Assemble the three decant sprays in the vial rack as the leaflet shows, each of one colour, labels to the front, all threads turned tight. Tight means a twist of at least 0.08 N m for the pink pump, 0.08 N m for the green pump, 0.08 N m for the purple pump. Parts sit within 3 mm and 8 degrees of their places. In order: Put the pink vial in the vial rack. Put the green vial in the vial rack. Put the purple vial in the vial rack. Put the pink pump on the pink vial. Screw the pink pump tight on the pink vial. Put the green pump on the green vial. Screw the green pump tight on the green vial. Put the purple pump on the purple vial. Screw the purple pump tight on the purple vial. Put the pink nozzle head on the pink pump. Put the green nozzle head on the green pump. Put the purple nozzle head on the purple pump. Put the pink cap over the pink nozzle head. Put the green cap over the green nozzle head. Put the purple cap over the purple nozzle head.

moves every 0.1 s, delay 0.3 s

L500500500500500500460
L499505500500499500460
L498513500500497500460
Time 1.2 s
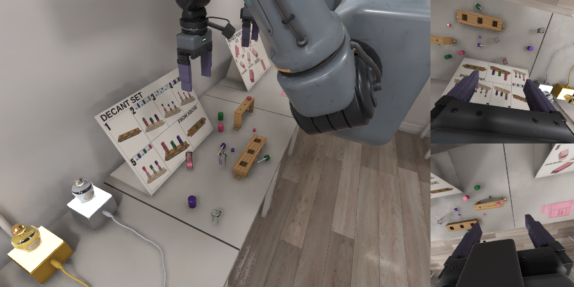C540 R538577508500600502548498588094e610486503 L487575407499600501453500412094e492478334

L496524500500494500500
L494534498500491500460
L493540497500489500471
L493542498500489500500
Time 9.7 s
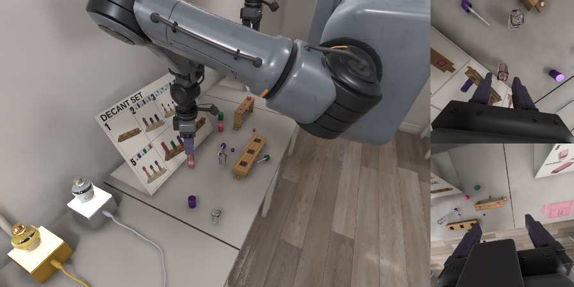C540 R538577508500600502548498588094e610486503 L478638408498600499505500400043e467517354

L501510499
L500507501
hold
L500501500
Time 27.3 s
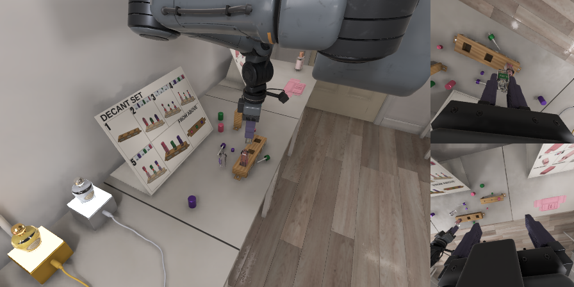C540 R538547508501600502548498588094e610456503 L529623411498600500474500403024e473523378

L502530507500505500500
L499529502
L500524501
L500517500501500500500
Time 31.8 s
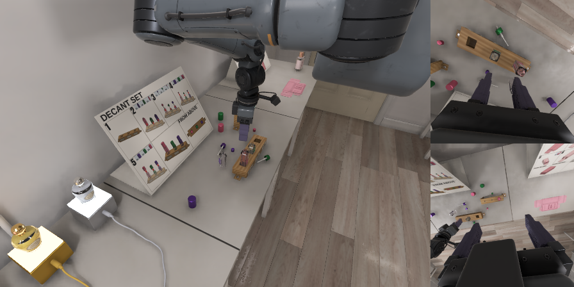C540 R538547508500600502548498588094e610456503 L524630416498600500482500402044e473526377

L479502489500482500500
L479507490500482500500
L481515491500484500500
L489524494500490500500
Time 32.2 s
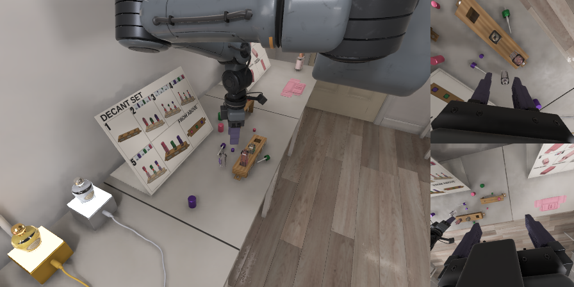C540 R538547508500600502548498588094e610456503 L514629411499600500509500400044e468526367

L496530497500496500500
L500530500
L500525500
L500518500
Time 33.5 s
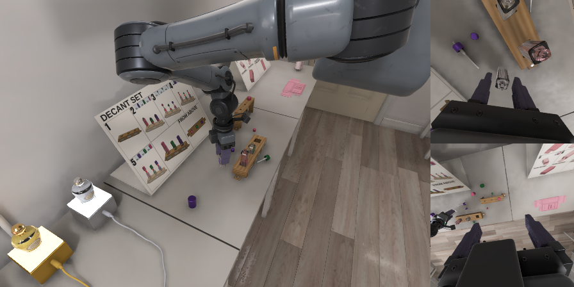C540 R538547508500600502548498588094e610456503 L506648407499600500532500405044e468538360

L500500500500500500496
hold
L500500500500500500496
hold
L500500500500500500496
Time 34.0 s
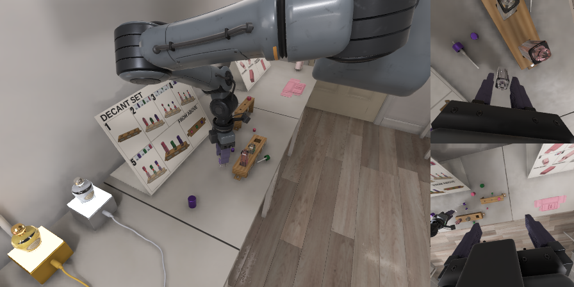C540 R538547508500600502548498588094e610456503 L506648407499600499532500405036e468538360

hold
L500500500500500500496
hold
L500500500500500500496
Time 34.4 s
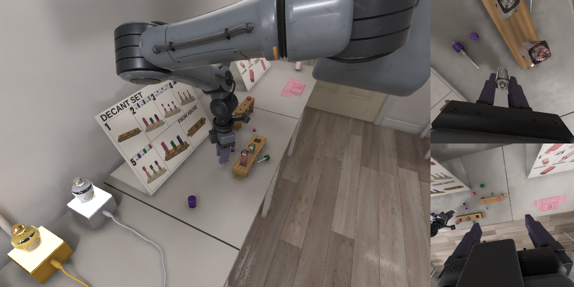C540 R538547508500600502548498588094e610456503 L506648407499600499532500405028e468538360

hold
L500500500500500500496
L500500500500500500505
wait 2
L500495500
L500490500
L500485500
L500479500500499500500
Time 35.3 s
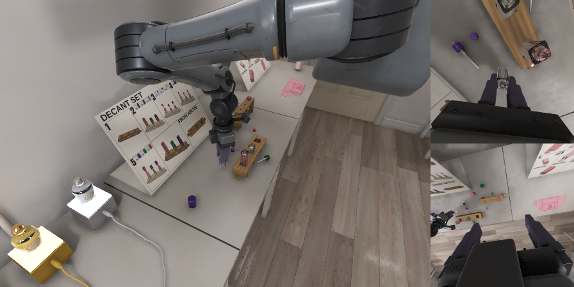C540 R538547508500600502548498588094e610456503 L506648407499600499532500405024e468538360

L502473502500497500500
L502470504500494500500
L505476506499489500500
L507484508499485500500
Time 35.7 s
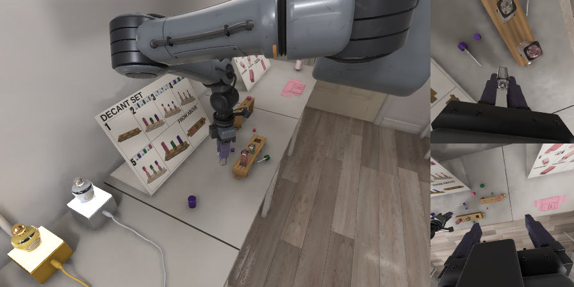C540 R538547508500600502548498588094e610456503 L507642407499600500532500405024e466534359

L509491510500483500500
L508494510500483500500
L508497510500483500500
L509499511500483500500
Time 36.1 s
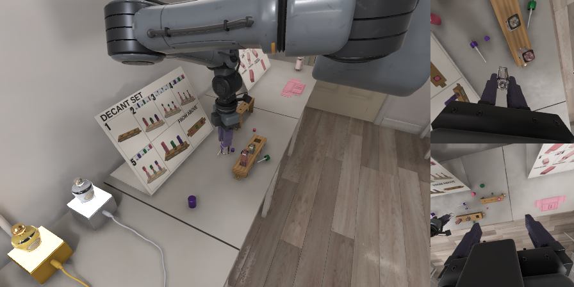C540 R538547508500600502548498588094e610456503 L509631410499600499547500412024e466529361

L509500510500483500500e506499514
L508500510500483500500e505490516
L508499509500483500500
L508499509500483500500
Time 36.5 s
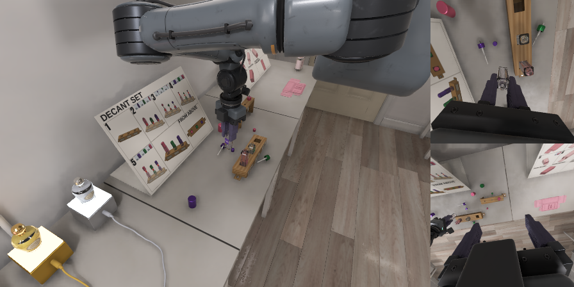C540 R538547508500600502548498588094e610456503 L513630414499600499568500427024e468531365

L508500509500483500500
L508500510501483500500e507500512
L508500510501483501500e507493515
L507500510500483500500e507496513
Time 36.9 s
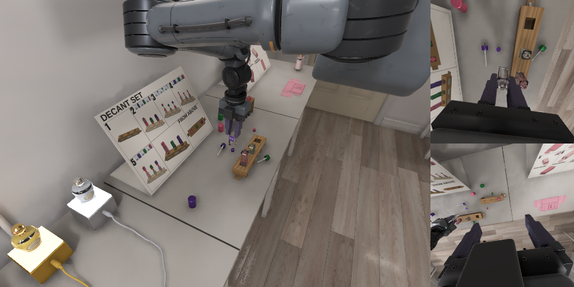C540 R538547508501600502548498588094e610456503 L517630418499600498585500447024e470530371

L508500510500483500500
L508500509500483500500
L508500509500483500500e507500511
L508499509500483500500e508493514
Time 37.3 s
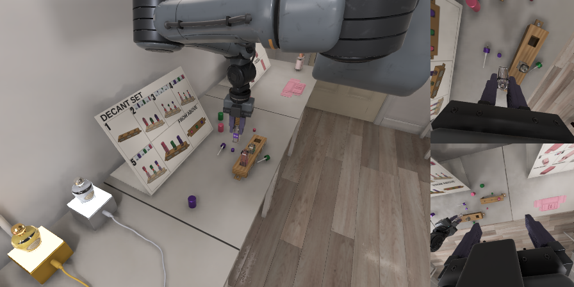C540 R538547508500600502548498588094e610456503 L520630422499600499596500472024e473529376

L508499510500483500500e507497511
L509499509500483500500e507502509
L510499508500483500500
L511499508500483500500e508500510
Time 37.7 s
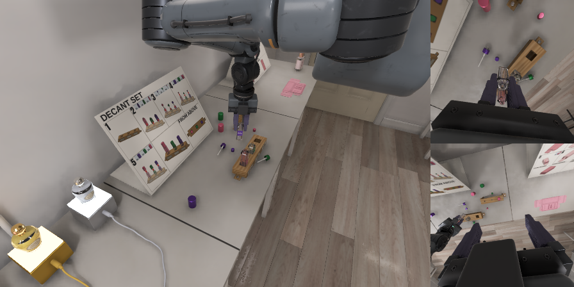C540 R538547508501600502548498588094e610456503 L524630426500600498600500498024e477529381

L510500507500483500500e508496511
L510500507500483500500e508498510
L511500506500484500500e507504507
L511501506500483500500e507506506
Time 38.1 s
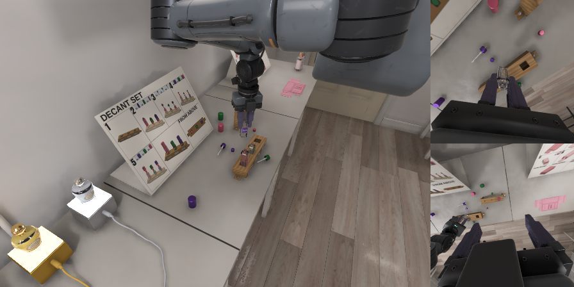C540 R538547508500600502548498588094e610456503 L529629430500600498597500524024e480530385

L511501506500483500500
L511500506500483500500
L511500505500483500500
L511501505500483500500e508501508
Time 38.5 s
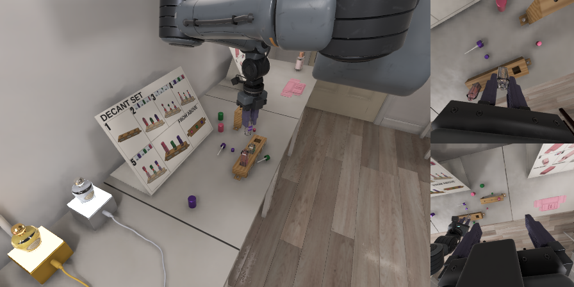C540 R538547508500600502548498588094e610456503 L534630433501600498587500549024e483531389

L511501505500483500500e509494511
L511502505500483501500
L511505504500484500500
L511509503500485500500
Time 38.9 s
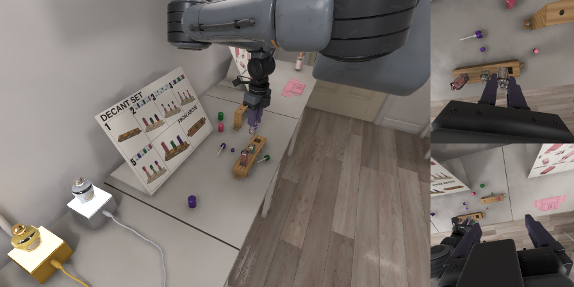C540 R538547508501600502548498588094e610456503 L539630436501600499571500570024e487533392

L507514501500489500500
L505518500501495500500
L502516500
L501511501
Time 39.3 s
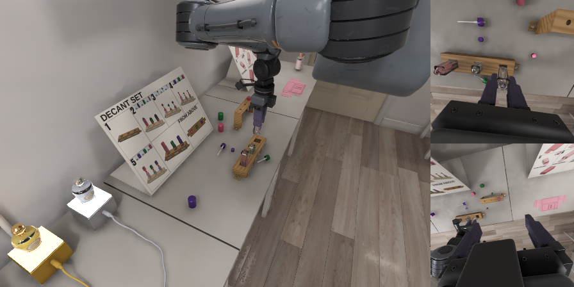C540 R538547508500600502548498588094e610456503 L544632438501600499552501586024e491535395

L500505501500500500500
L500502500
hold
hold
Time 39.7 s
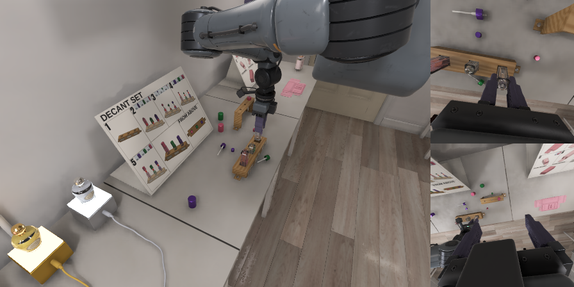C540 R538547508500600502548498588094e610456503 L545639438501600500548500588024e493539395

L500500499
L500502498
L500505498
L500507499
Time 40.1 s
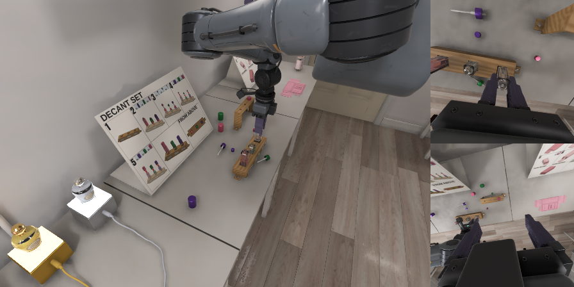C540 R538547508500600502548498588094e610456503 L545640438501600499548500588024e493540395

L500507499
L500507499
L499507499
L499507499
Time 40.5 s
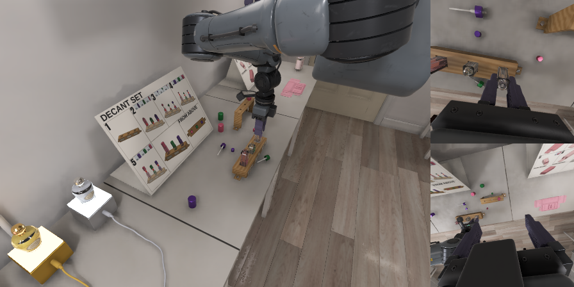C540 R538547508500600502548498588094e610456503 L545642437501600499548500588024e493541395

L499506500
L499504500
hold
hold
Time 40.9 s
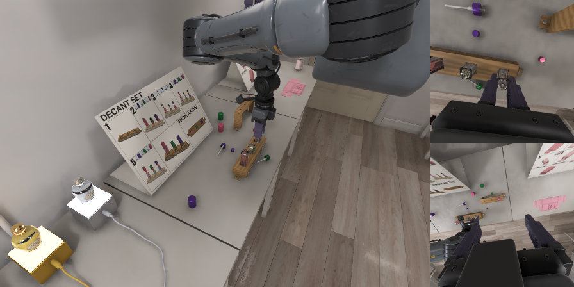C540 R538547508500600502548498588094e610456503 L545645437502600500548499588024e494542394

hold
L500500499500499500522
hold
hold
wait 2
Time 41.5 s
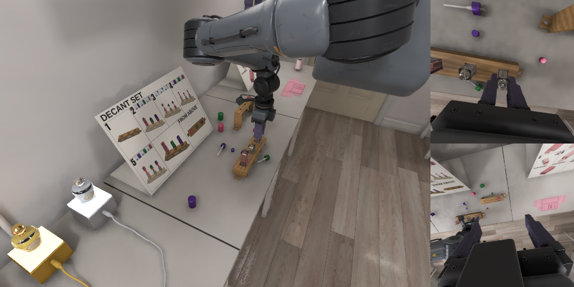C540 R538547508500600502548498588094e610456503 L545646437501600500547499588024e494543394

hold
L500500501
hold
hold
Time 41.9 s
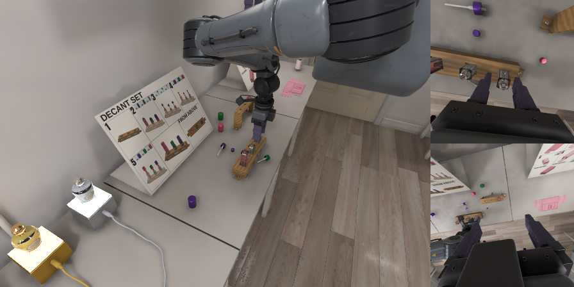C540 R538547508500600502548498588094e610456503 L545646437501600500547500588046e494543394

hold
L500495500
L500488500
L499480500
L498474499
L494469495
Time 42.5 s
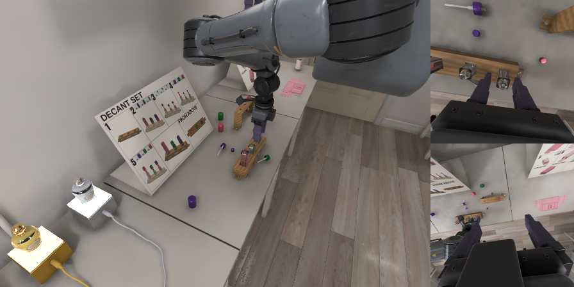C540 R538547508500600502548498588094e610456503 L545645437501600500547500588046e494543394

L489469489e485471496
L480480481e481469491
L473492475
L470497472
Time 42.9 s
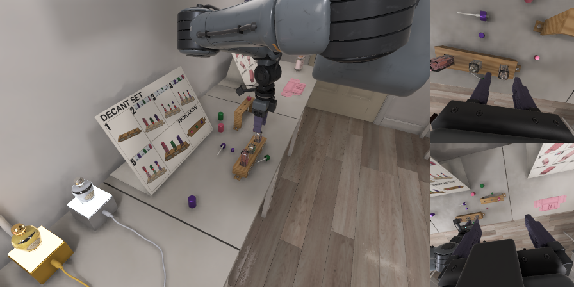C540 R538547508500600502548498588094e610456503 L544634436501600500547499588046e490537394

L470498471
L470499471
L470500471
L470499472
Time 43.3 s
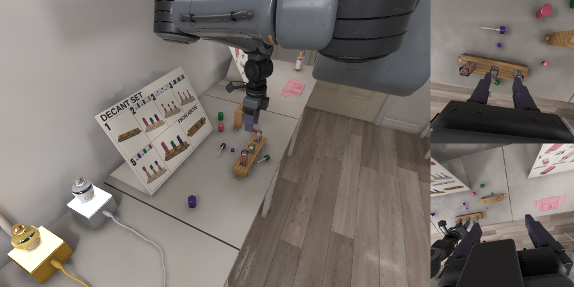C540 R538547508500600502548498588094e610456503 L533628426501600500547500588046e479528385

L470499472e483489467
L471501470e485494464
L472503469e486502458
L474505467
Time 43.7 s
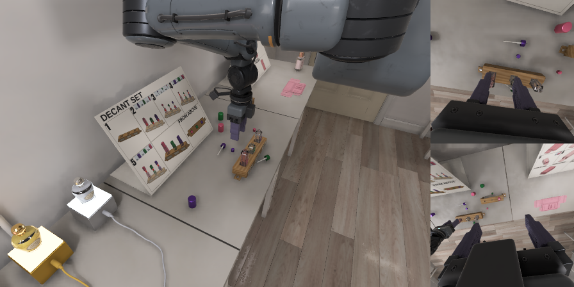C540 R538547508500600502548498588094e610456503 L519628414501600500547499588046e469525370

L476505467
L477505467
L477505467
L477505468
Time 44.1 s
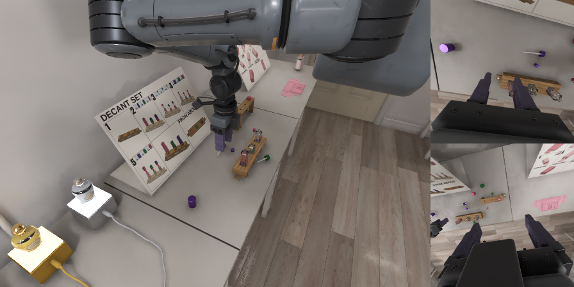C540 R538547508500600502548498588094e610456503 L507629400502600500547500588046e462524352

L477506468
L477506466e503494461
L478506466e505495461
L480505471e507501462
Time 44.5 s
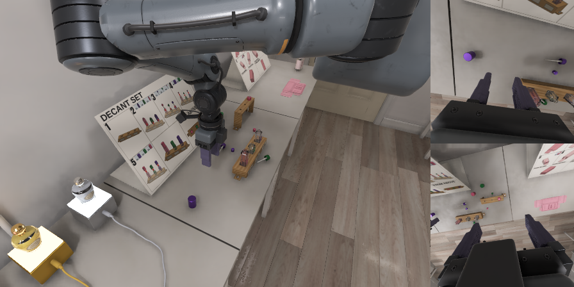C540 R538547508500600502548498588094e610456503 L497631385501600500547500588046e460522333

L484505475e508503468
L488504482e507504476
L491502488e506504484
L496501494e504504492
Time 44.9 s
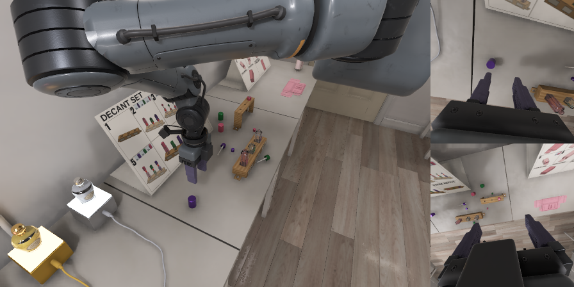C540 R538547508500600502548498588094e610456503 L487634371502600500547500588046e462521315

hold
hold
hold
hold
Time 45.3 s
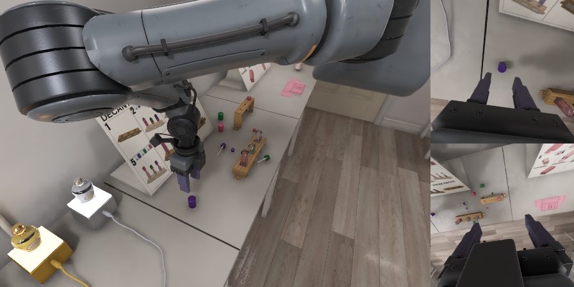C540 R538547508500600502548498588094e610456503 L483635365502600500547500588046e464522307

R500500501
R501500502500499500500
R503500504500498501500
R504500506500497501500
R505500508500495501500
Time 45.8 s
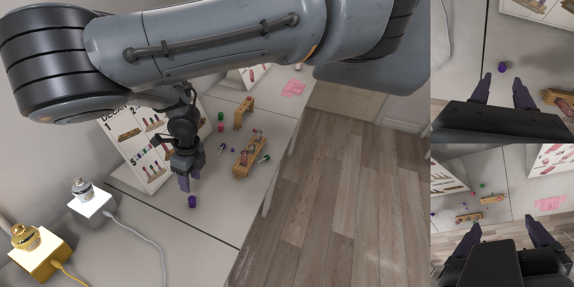C540 R538547508500600502548498588094e610456503 L483635365501600500547500588046e464523307

R507501510501494502500
R509502512501493502500
R510502513501492502500
R510502514501491502500
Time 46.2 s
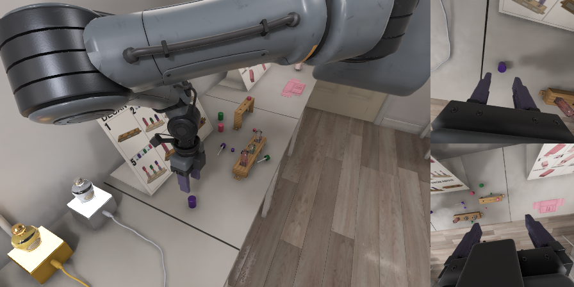C540 R539547511499600502544499590094e613457503 L483635365501600500547500588046e464523307

R512504515501489503500
R514505515501488503500
R515507514500487502500
R515509515501486503500
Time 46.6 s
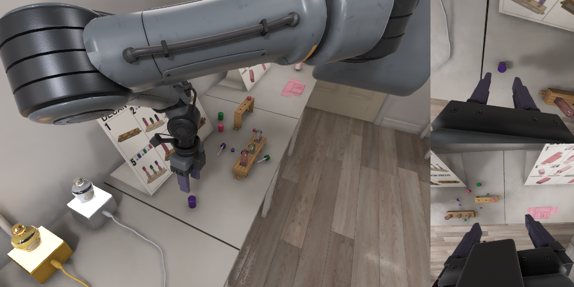C540 R544548516495600503532499595094e619459504 L483635365501600500547500588046e464523307

R515510514501484503500
R516512512501482503500
R515515511501481503500
R515518509501480503500e519520504
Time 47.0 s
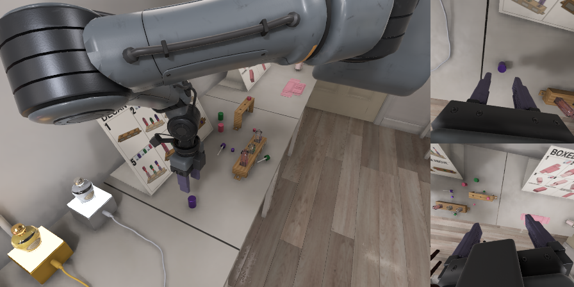C540 R550551523490599502513499599094e628465506 L483635365501600500547500588046e464523307

R514519508502479504500e519524505
R512521505502477504500e517524505
R510524502502475504500e514525506
R508526499502474504500e512527506
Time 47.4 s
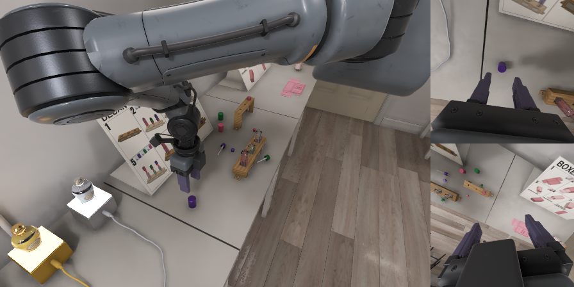C540 R557558528485599499483498599094e636472507 L483635365501600500547500588046e464523307

R506527497502473504500e510527506
R503528494502471504500e507528507
R500528491503469505500e504529507
R497529489503468505500e502530508
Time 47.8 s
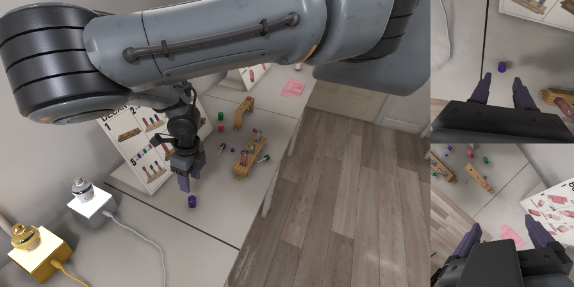C540 R561568529479598495448493585094e643483509 L483635365501600500547500588046e464523307

R495529487503467505500e499527508
R493528484504466505500e496527508
R491527482505465506500e494526507
R488525481505464506500e492525509
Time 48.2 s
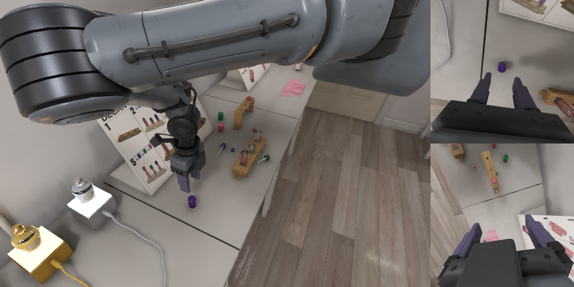C540 R561581526476596488416486553094e645496512 L483635365501600500547500588046e464523307

R488524480505463506500e488524509
R486522481505462506500e485520508
R487522480505462506500
R487520480506462506500
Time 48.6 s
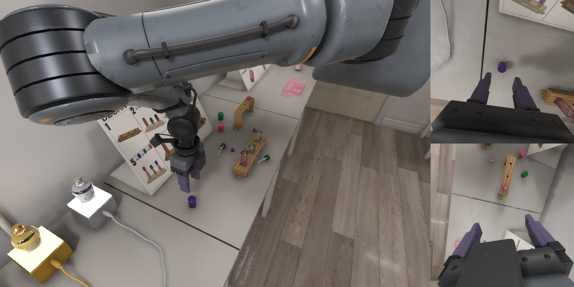C540 R557593518477595481403476501094e642508516 L483635365501600500547500588046e464523307

R487517481507462506500e481514507 Le499500500
R488516482507462506500e480511508
R488513484507463506500e478507508
R491513485506463505500e479506506
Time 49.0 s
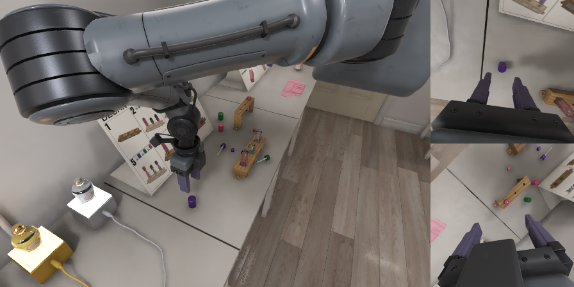C540 R551603509480595476422470445094e635517520 L483635365501600500547500588046e464523307

R491511487507464504500e479504506
R493511489507465504500e478503505
R493508491507466503500e481502504
R495507493507468502500e480499504
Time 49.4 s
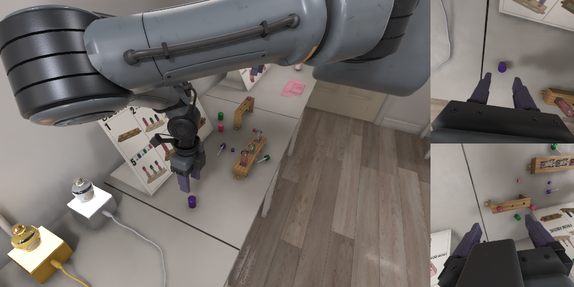C540 R546609501486596476468473409094e626521523 L483635365501600500547500588046e464523306

R495507495506470502500e481498503
R495505497506471502500e482495503 L500500500
R497505499506473501500e482496502
R497503501506475501500e486495502
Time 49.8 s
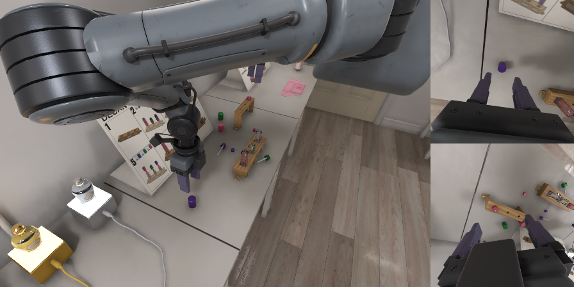C540 R543613497493598481519483403094e616521525 L483635365501600500547500588046e464523307

R499503501505477500500
R499502502505479500500e488494501
R499501502505482499500
R498501503505484499500
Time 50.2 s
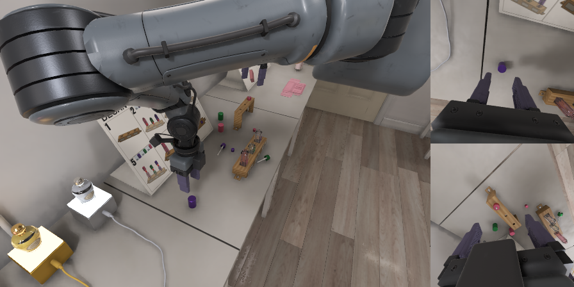C540 R541615496497599488558492419094e609519526 L483635365501600500547500588046e464523306

R499501503504486499500e492495501
R500500503503489499500
R500500503502491500500
R500500502501493500500
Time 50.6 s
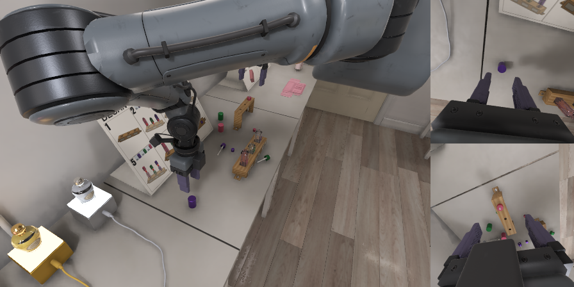C540 R541616497500600496579497439094e603518526 L483635366501600500547500588046e464523307

R500500501501496499500e495497500
hold
hold
hold
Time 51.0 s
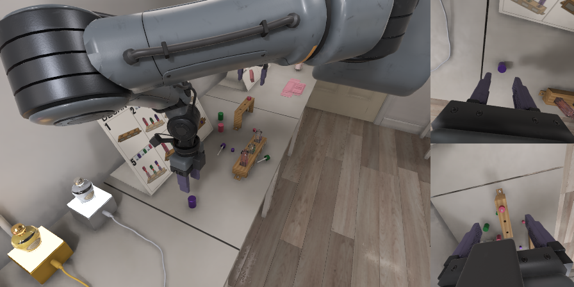C540 R541616498501600499587498451094e602516526 L483635365501600500547500588046e464523307

hold
R500500500500500500460
R500503500500500500460
R501507500500500500460
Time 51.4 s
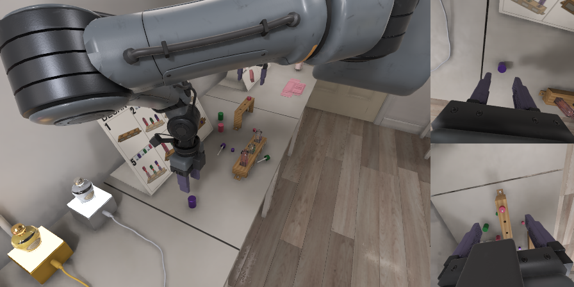C540 R541616498502600500588498452094e601516526 L483635365501600500547500588046e464523307

R501511500
R500514500
R500516499500500501460
R501517499500500501466
R501518499500500500500
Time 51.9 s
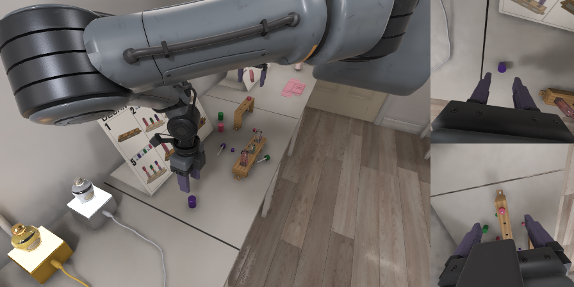C540 R541619498502600500588498452084e600517526 L483635365501600500547500588046e464523307

R499519500
R499519500
R501518500
R502517501e495505499
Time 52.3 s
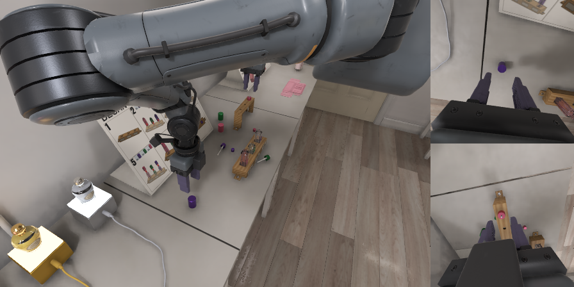C540 R541627498502600499588498452035e598520526 L483635365501600500547500588046e464523307

R501515501e494504499
R500511501
R500507500
hold
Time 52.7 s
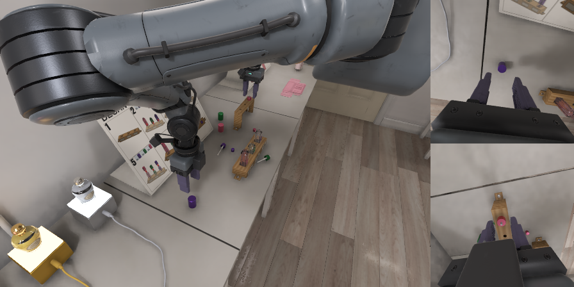C540 R542635498502600499588498452035e596523525 L483635365501600500547500588046e464523307

R500501500
hold
hold
R498500500
